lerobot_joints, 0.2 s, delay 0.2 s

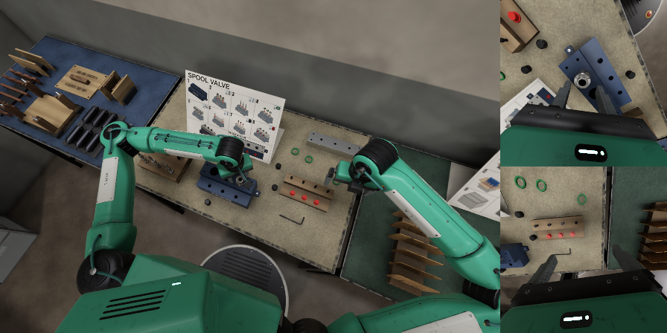R joints 100 58 -85 116 -79 100 -122, 504 -282 233, 0 0 -100, 0 -100 0, 110. L joints 86 32 -83 118 89 -96 -56, 470 76 137, 0 0 -100, -62 79 0, 49. Torso joints 595. Base. Camera 209 -113 942, 36 18 -92, 31 -95 -7
{"right_j1.pos": 100.2, "right_j2.pos": 58.4, "right_j3.pos": -85.1, "right_j4.pos": 115.6, "right_j5.pos": -79.3, "right_j6.pos": 99.8, "right_j7.pos": -121.7, "right_grip.pos": 100, "left_j1.pos": 85.8, "left_j2.pos": 31.6, "left_j3.pos": -83.3, "left_j4.pos": 118.0, "left_j5.pos": 88.6, "left_j6.pos": -95.7, "left_j7.pos": -55.7, "left_grip.pos": 45, "t1.pos": 594.5, "forward.pos": 0.0, "left.pos": 0.0, "turn_left.pos": 0.0}

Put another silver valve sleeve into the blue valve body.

{"right_j1.pos": 100.1, "right_j2.pos": 58.5, "right_j3.pos": -85.2, "right_j4.pos": 115.7, "right_j5.pos": -79.4, "right_j6.pos": 99.7, "right_j7.pos": -121.7, "right_grip.pos": 100, "left_j1.pos": 86.6, "left_j2.pos": 42.6, "left_j3.pos": -81.7, "left_j4.pos": 120.0, "left_j5.pos": 90.6, "left_j6.pos": -96.5, "left_j7.pos": -42.8, "left_grip.pos": 45, "t1.pos": 595.6, "forward.pos": 0.1, "left.pos": 0.2, "turn_left.pos": 0.0}
